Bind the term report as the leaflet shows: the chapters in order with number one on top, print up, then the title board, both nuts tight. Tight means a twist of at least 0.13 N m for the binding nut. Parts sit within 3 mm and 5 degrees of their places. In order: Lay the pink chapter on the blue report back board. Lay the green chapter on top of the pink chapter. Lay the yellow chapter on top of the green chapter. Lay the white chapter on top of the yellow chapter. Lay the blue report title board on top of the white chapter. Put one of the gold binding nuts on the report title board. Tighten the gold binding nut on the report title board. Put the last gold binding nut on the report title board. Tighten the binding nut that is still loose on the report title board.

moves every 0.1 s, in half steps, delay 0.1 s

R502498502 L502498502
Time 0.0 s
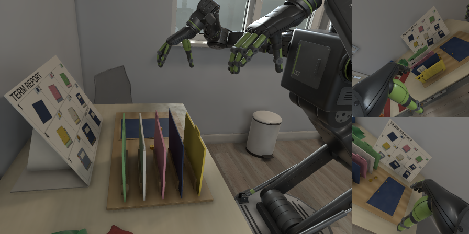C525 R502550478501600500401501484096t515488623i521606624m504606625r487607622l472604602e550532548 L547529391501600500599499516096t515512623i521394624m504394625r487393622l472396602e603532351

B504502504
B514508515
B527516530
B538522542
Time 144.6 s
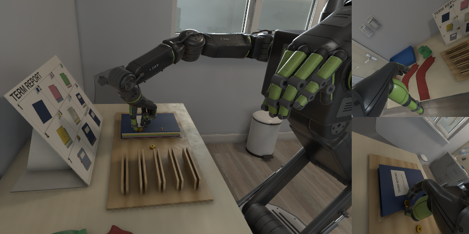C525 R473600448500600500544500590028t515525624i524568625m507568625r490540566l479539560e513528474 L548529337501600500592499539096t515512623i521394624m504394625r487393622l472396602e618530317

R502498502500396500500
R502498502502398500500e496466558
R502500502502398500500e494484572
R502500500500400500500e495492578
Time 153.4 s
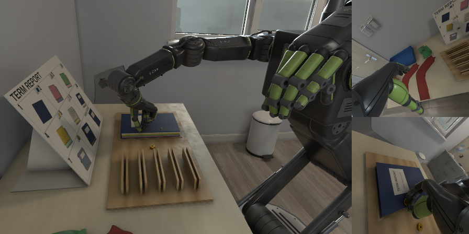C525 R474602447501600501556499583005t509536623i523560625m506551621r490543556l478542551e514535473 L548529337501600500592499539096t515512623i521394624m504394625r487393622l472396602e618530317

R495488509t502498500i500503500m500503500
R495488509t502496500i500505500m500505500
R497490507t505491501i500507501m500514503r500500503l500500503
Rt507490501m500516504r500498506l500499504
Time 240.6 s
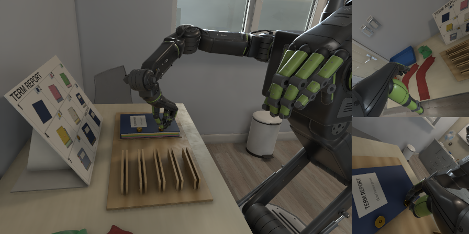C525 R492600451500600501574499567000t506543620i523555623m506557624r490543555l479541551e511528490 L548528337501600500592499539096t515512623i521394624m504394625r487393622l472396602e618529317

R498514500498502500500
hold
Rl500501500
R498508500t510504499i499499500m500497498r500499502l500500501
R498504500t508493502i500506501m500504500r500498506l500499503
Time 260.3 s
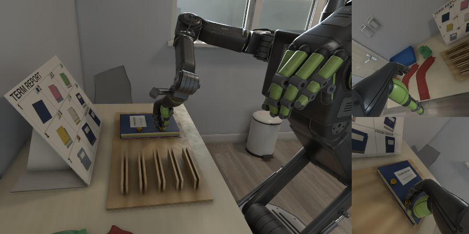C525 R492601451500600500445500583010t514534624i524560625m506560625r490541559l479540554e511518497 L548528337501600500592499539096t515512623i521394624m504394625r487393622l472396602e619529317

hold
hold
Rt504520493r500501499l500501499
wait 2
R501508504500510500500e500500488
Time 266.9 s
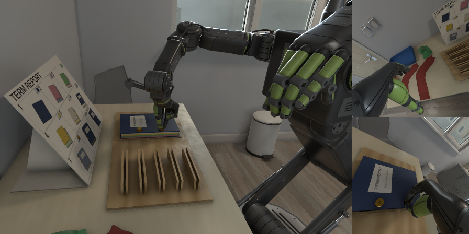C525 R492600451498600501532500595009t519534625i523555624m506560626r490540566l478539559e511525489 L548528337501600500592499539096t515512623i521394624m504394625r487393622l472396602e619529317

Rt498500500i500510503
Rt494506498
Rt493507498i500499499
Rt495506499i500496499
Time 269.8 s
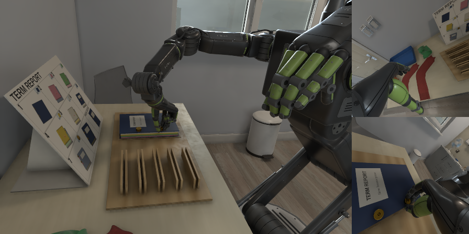C525 R492602451500600501563499578008t514535625i524559625m506555624r490540562l479539556e511529489 L548528337501600500592499539096t515512623i521394624m504394625r487393622l472396602e618529317

Rm500503501r500500501l500500501
Rt501502500m500501501r500500501
Rm500503501
R500516502t501504499m500499500
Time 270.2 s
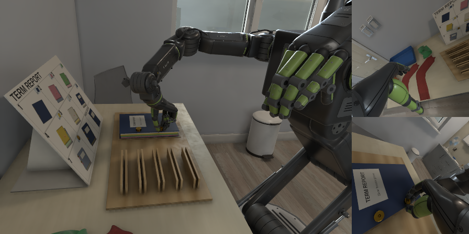C525 R492602451501600501565499576009t514534624i524560625m506556625r490540564l478539558e511529489 L548528337501600500592499539096t515512623i521394624m504394625r487393622l472396602e618529317

Rt501503499r500500499
Rm501502501l501500499
Rm501501501
Rm500503501l501500500
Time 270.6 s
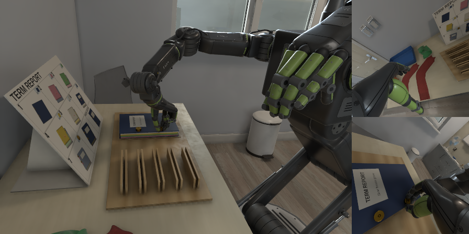C525 R492602450500600501565499576007t514535624i524560625m506554624r490540564l478540558e511529489 L548528337501600500592499539096t515512623i521394624m504394625r487393622l472396602e618529317

R501516504498506500500m500500501
R501514504496520503500m500503501
R501514504496522503500t501504499i500497499m501500500l500500499
R500514502498512500500t501503500
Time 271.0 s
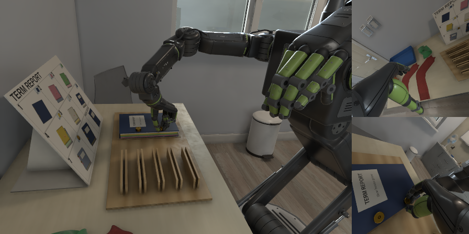C525 R492602451500600501569499572008t514535624i524560625m506555624r490540563l479540558e511530489 L548528337501600500592499539096t515512623i521394624m504394625r487393622l472396602e618529317

Rm500502501
Rr500501499
Ri499497500m500503501
Rm500500501
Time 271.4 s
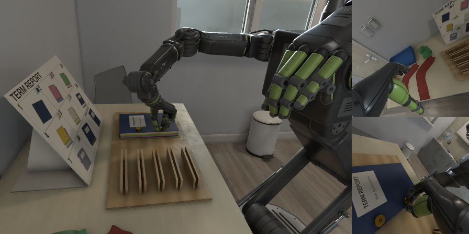C525 R491602450500600501573499568008t514535625i525560625m506555624r490540563l478540557e511530489 L548528337501600500592499539096t515512623i521394624m504394625r487393622l472396602e619529317

Rt502502500i499498500r499500500
Rr499500501l501500501
hold
R502512502t501502499m500502500r500500501
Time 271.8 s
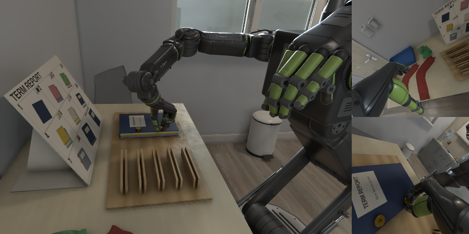C525 R491602451500600501573499568008t514534625i524560626m506554625r490541563l478539557e511530489 L548528337501600500592499539096t515512623i521394624m504394625r487393622l472396602e619529317

R502506502t500501500i500499500
R502500502t500497500i500504500m500507501
R502494502t501491500i500510500m500513501r500500501l500500501
R502488502i500508499r500500502
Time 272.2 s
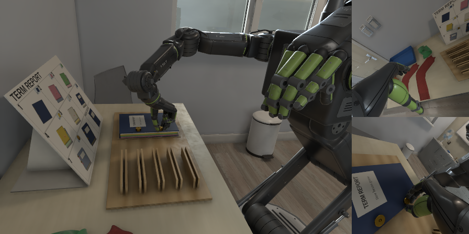C525 R492602451500600501573499568011t514533625i524561626m506557625r490541564l478539558e511530490 L548529337501600500592499539096t515512623i521394624m504394625r487393622l472396602e619529317

R504482501l500500502
R500482502498490500500
R496488503500462500500
R494494503500430502500t500504500i500496501m501496500l501500500e501478484
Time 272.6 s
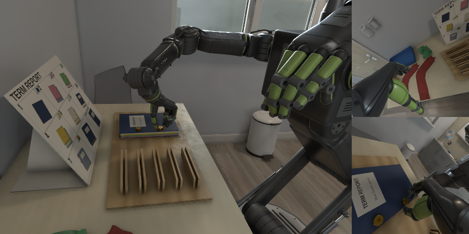C525 R492599450500600500571500570028t515525625i524569625m506568626r490541566l478539559e511528491 L548528337501600500592499539096t515512623i521394624m504394625r487393622l472396602e619529317

R496498503500404502500
R500498502500388500500t500507500i500495500m500494500
R503498504502384500500t500506500i499493500m500494500
R503498504502384502500t500506500i500493500m500494500
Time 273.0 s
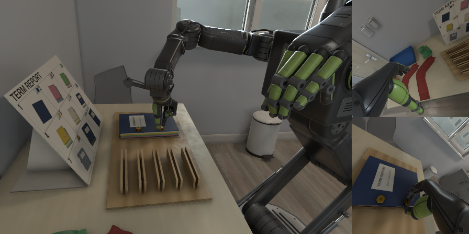C525 R491599451500600500512500599020t515530625i524565626m507564626r490541566l479539559e511523490 L548529337501600500592499539096t515512623i521394624m504394625r487393622l472396602e619529317

R501498504500384502500t500506500i500494500m500494500e505464542
R501498504500392500500t500506499i500493499m500494499
R503498504502408500500t500506499i500493499m500494499
R504498501502432500500t500505500i500494500m500494500
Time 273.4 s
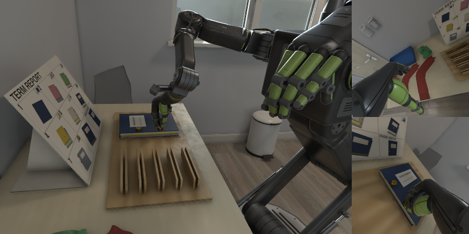C525 R491598451500600500433500574004t515537625i524557626m506556626r490541566l479539559e512515499 L548528337501600500592499539096t515512623i521394624m504394625r487393622l472396602e619529317

R502496502500468500500i500496500
R500498502t500501500i499499500m500499500
Rt501511496i498494498m499494497r500500499l500500499
Rt502519492i497490496m499491495r500500497l500500497
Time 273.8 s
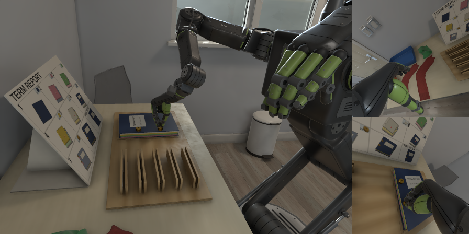C525 R491598451500600500414500550000t515541625i524551626m506551626r490541566l479539559e513514505 L548528337501600500592499539096t515512623i521394624m504394625r487393622l472396602e619529317

Rt503528486i496486493m499486492
Rr500500497l501500497
Rr500500497l501501498
Rt505525488i500485494l501501498
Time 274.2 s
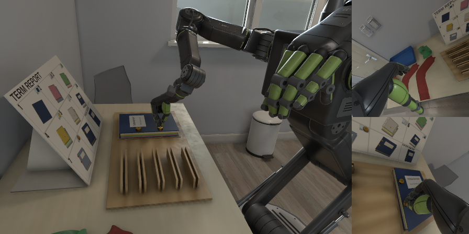C525 R491598451500600500414500551000t513545623i520551625m504548624r490541563l479540556e513514505 L548529337501600500592499539096t515512623i521394624m504394625r487393622l472396602e619529317

R500496502r500500497l500500498
R500494502l500500498
Rt503516491i494492496m501493496r500501497l500500498
Rt503512493i495493496m500497498l500501498
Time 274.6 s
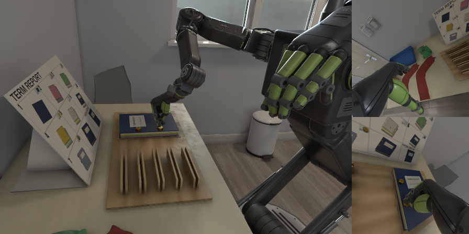C525 R491598451500600500414500551000t515556619i525545624m505541620r490541559l479540554e513513505 L548529337501600500592499539096t515512623i521394624m504394625r487393622l472396602e619529317

Rt503512493i496492496r500501498
Ri497490495m500498499
R503498504500492500500t502508495i497493496m500500501r499500500
R505498507500484500500t501495501i499501499m501508503r500500503l501498502
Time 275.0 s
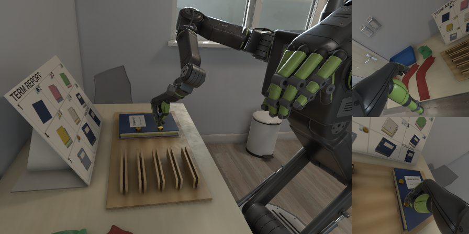C525 R491598451500600500414500551000t516556619i523547624m505540619r490542557l479541552e513513505 L548528337501600500592499539096t515512623i521394624m504394625r487393622l472396602e619529317

R503500508498482500500t501483505i502509502m501515506r500499504l500499504
R503500506498482500500i502508502m501515507r500499508l500499504
R503500504500484500500t500482506i501508502m501515507
R500502502500488502500l500500502
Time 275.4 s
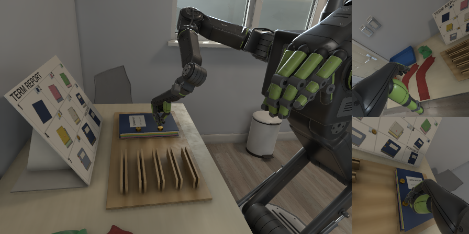C525 R491598452500600500408500540000t515555618i523548623m505541618r490540562l478540555e514513509 L548528337501600500592499539096t515512623i521394624m504394625r487393622l472396602e619529317

R500502502500496500500l500500502e499512506
R500500502500504500500m501514508e497520505
R500500502500506500500l500500502e496516503
hold
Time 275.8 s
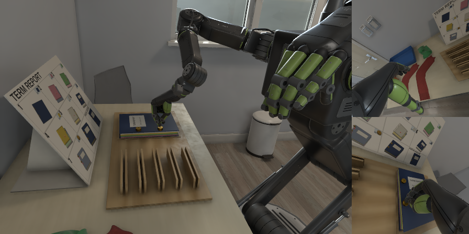C525 R491599452500600500407500536000t515556618i523549623m505542617r490540566l478540558e514515511 L548529337501600500592499539096t515512623i521394624m504394625r487393622l472396602e619529317

Rl501500501
hold
Rt500481507i501509503m501515508
Rt500473506i502514502m501519507
R502496500
Rt500472507i502515503
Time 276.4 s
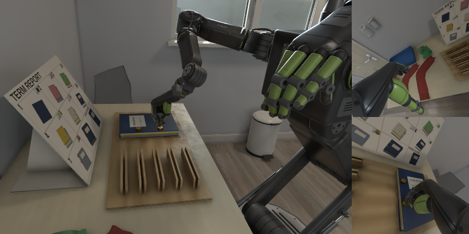C525 R491599452500600500407500537000t515555618i523549622m505542617r490540566l479540559e513516511 L548529337501600500592499539096t515512623i521394624m504394625r487393622l472396602e619529317

Ri502517504
hold
Rt500478508i502511504m501515508
Rt500479508i501508504
Rt500482508i501509504m501514510
Rt500483508
R500500502t500482508i501509504
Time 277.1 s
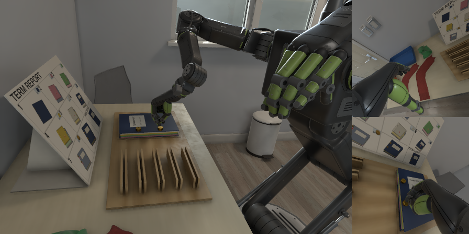C525 R491598452500600500407500537000t515555617i523550622m505543616r490540566l479540559e513516511 L548528337501600500592499539096t515512623i521394624m504394625r487393622l472396602e619529317

Ri501507504m501513508
Ri501506503
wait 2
R502492502t500474506i501513502m501517507
R502488502t500462507i501524503m501528508
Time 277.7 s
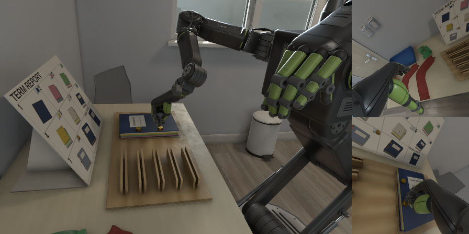C525 R491599452500600500407500537000t515555618i523550623m505543617r490540566l479540559e513516511 L548528337501600500592499539096t515512623i521394624m504394625r487393622l472396602e619529317

R500488502t501459507i501529503m501541508
R500492502t501462508m501540510
Rt499480501i499515500m500519502
Rm500506500
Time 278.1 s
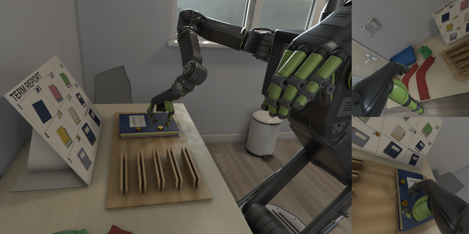C525 R491597452500600500407500537044t516519625i524577626m506579625r490540566l479540559e514515511 L548528337501600500592499539096t515512623i521394624m504394625r487393622l472396602e619529317

hold
Ri500501500
hold
hold
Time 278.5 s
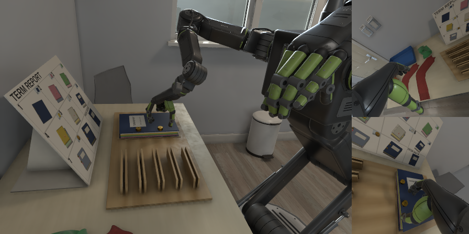C525 R491597452500600500407500537060t515509625i523584626m506585625r490540566l479540559e514515511 L548529337501600500592499539096t515512623i521394624m504394625r487393622l472396602e619529317

R503500504t500505500i500495500m500494500
R503504504t500511500i500489500m500488500
R500506502t500511500i500488500m500488500
R500504502t500511500i500488500m500488500
R500504502t500510500i500487500m500488500
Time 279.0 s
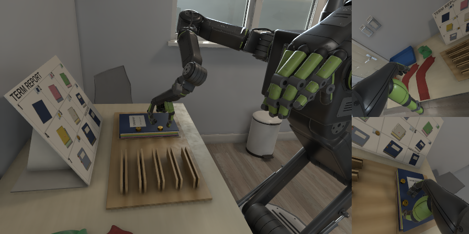C525 R491598452500600500407500537038t515519625i523573626m506573625r490540566l479540559e513515511 L548528337501600500592499539096t515512623i521394624m504394625r487393622l472396602e619529317

Rt500511500i500487500m500488500
R502502502t500512500i500493500m500493500
Rt500505500i500494500m500495500
Rt500506500m500497500
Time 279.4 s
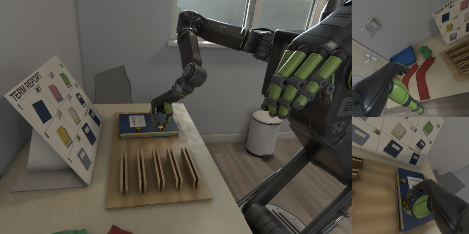C525 R491599452500600500407500537013t515533625i524560626m506560625r490540566l479540559e513516511 L548528337501600500592499539096t515512623i521394624m504394625r487393622l472396602e619529317

Rt500505498i500495499m500497499
Rt500502499i500499499m500499499
Rt500501500m500499500
hold
R500502502
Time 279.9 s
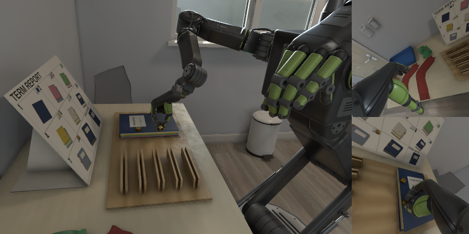C525 R491599452500600500407500537005t515536624i524556625m506557625r490540566l479540559e513516511 L548528337501600500592499539096t515512623i521394624m504394625r487393622l472396602e619529317

R500506502
R500510502
R502510502
R502512502m500502501
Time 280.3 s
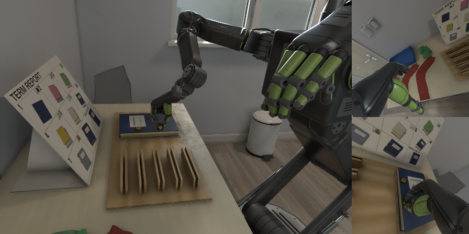C525 R491600452500600500407499537005t515537625i524557625m506556624r490540566l479540559e513517511 L548528337501600500592499539096t515512623i521394624m504394625r487393622l472396602e619529317

R502516502
Rm501503502
Rm501503503
Rm501503503
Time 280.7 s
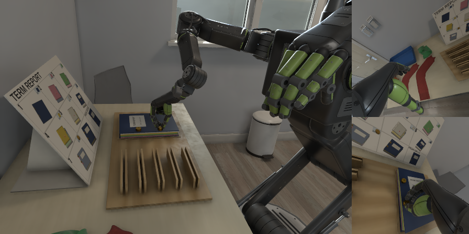C525 R491600452499600500407499537004t515537624i524557625m506555623r490540566l479540559e513517510 L548528337501600500592499539096t515512623i521394624m504394625r487393622l472396602e619529317

Rt501499500
R504516501500502498500m501505504
R504516501500514498500
R504516501500524498500
R504518501500518498500m500506504
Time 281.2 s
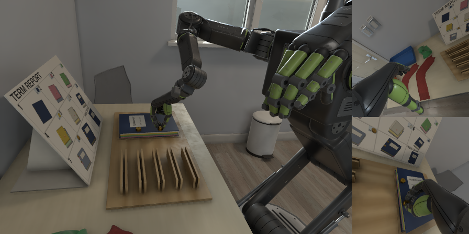C525 R491600452499600500410499544005t514536624i524557625m507555624r490540566l479540559e513517509 L548528337501600500592499539096t515512623i521394624m504394625r487393622l472396602e619529317

hold
Rm500507505
hold
R505518503500502498500t502500500m500508505
R505518503500514498500
R505520503499524496500m501509506
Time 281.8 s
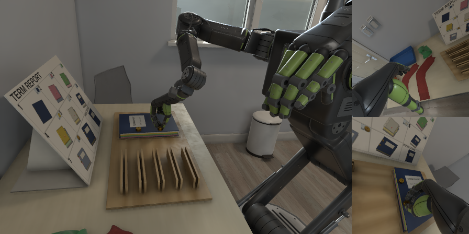C525 R491600452498600500413498549005t514536624i524557625m506555624r490540566l479540559e512518507 L548528337501600500592499539096t515512623i521394624m504394625r487393622l472396602e619529317

R507520503499518496500
R507520503
Rm501510505
hold
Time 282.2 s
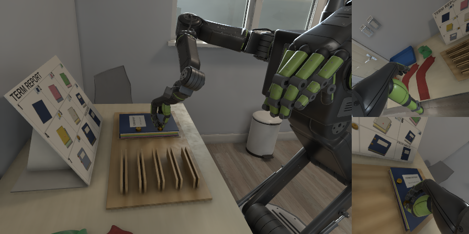C525 R491600452499600501419498559005t516536624i524557625m506556625r490540566l479540559e512518505 L548528337501600500592499539096t515512623i521394624m504394625r487393622l472396602e619529317

R507520503499502496500
R505520503497514496500
R505520503498524498500m500510506
R505520503500518498500t499500500
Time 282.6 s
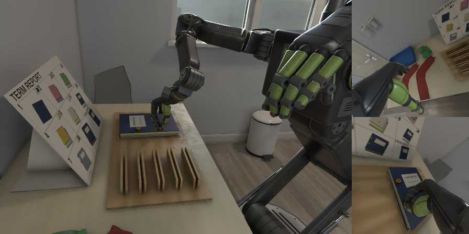C525 R491600452499600500423499564005t516537624i524557625m507556624r490540566l479540559e512519504 L548528337501600500592499539096t515512623i521394624m504394625r487393622l472396602e619529317

Rm500510506
R507522505
hold
R507522505499502496500m500511506
R507522505499514496500
R507522505497524496500
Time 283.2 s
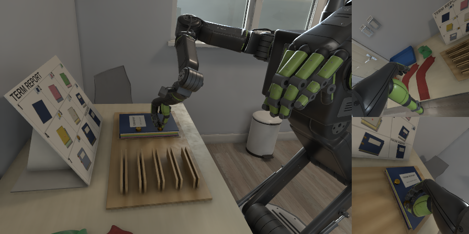C525 R491599452498600501427498568005t515537624i524557625m506556625r490540566l479540559e512519502 L548528337501600500592499539096t515512623i521394624m504394625r487393622l472396602e619529317

R507522505497518496500m501511506
hold
hold
R509522503499512496500
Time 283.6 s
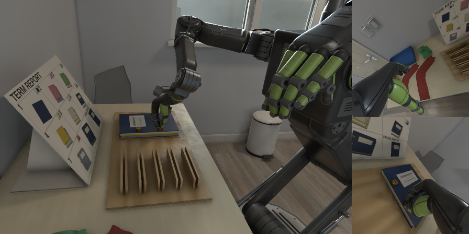C525 R491599452498600500435499576005t515537624i524557625m506557625r490540566l479540559e511520501 L548528337501600500592499539096t515512623i521394624m504394625r487393622l472396602e619529317

R507522503499522496500
R507522503499516496500m500511506
hold
hold
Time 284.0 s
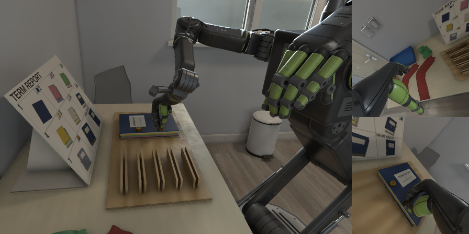C525 R490599451499600501443499582006t515537624i524557625m507558625r490540566l479540559e511521499 L548528337501600500592499539096t515512623i521394624m504394625r487393622l472396602e619529317

R509524505497512496500
R509524505497522496500m500510506
R509524505499516496500
hold
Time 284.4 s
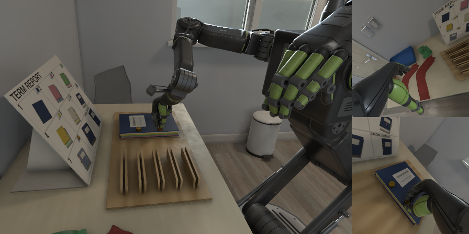C525 R490599451498600500451499587006t515536624i524557625m506558625r490540566l479540559e511522498 L548528337501600500592499539096t515512623i521394624m504394625r487393622l472396602e619529317

hold
R511524504497512496500
R511524504497522496500m500509505
R511524504499516496500
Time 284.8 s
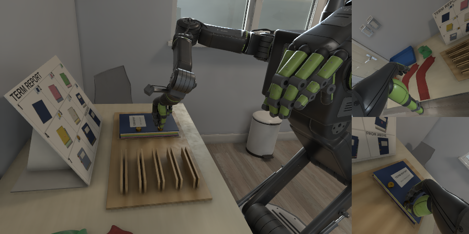C525 R490599451498600500456499590006t515536624i524557625m506558626r490540566l479540559e511522497 L548528337501600500592499539096t515512623i521394624m504394625r487393622l472396602e619529317

R511524504499506496500
hold
hold
R511524504499512496500
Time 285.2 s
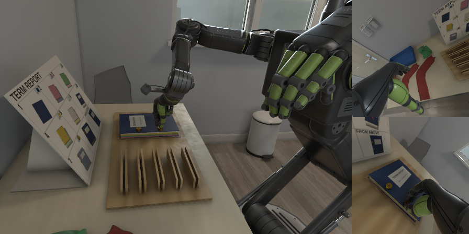C525 R491599452498600501462499593006t515536624i524557625m506558626r490540566l479540559e511523496 L548528337501600500592499539096t515512623i521394624m504394625r487393622l472396602e619529317

R511524504497522496500
R512524502497516496500
R512524502
Rm499508504
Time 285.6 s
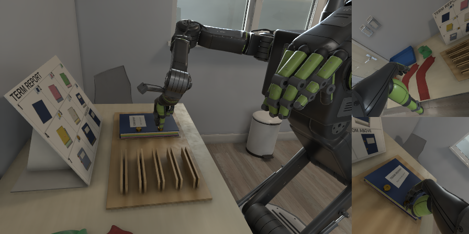C525 R491599452498600501472499596006t515536624i524557625m507558626r490540566l479540559e511524495 L548529337501600500592499539096t515512623i521394624m504394625r487393622l472396602e619529317

hold
Rm499507504
R512524502499504496500
R512524500499508496500
Rm499506504
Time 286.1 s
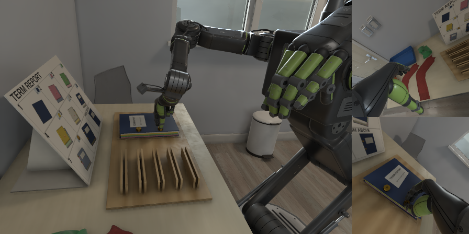C525 R491599452498600501474499597006t515536624i524557625m506559625r490540566l479540559e511524495 L548528337501600500592499539096t515512623i521394624m504394625r487393622l472396602e619529317

hold
Rm499505504
Rm499504504
hold
R512526500497504496500
R514526498497506496500m499504504
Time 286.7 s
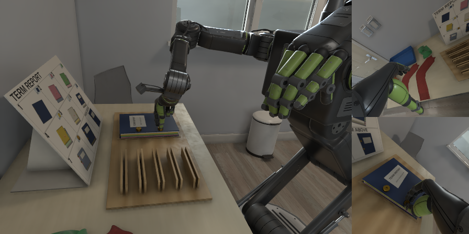C525 R491599452498600501476498597006t515536624i524557625m506559625r490540566l479540559e511524494 L548528337501600500592499539096t515512623i521394624m504394625r487393622l472396602e619529317

R513526496497504494500
R512526498497502494500m500503504
Rm500502504
Rm500501504
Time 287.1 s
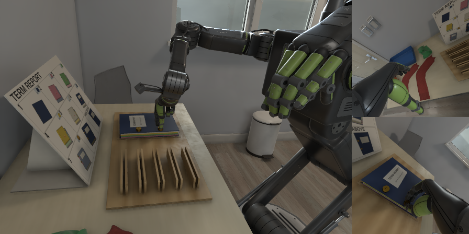C525 R491599451498600501479498598007t515536624i524557625m507559625r490540566l479540559e511524494 L548528337501600500592499539096t515512623i521394624m504394625r487393622l472396602e619529317

R514526498m499501504
R513526496497504496500
R515528493497506496500
Rm499500503
R513530496495502495500
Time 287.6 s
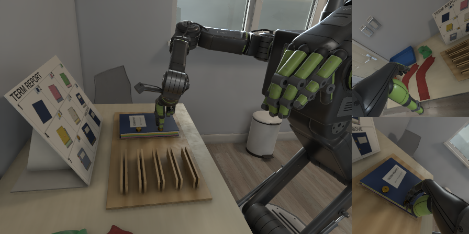C525 R491599451498600502482498598007t515536624i524557625m507560626r490540566l479540559e511525493 L548528337501600500592499539096t515512623i521394624m504394625r487393622l472396602e619529317

R513530496m499499502
Rm499498502
Rm499497502
R515530493497504494500
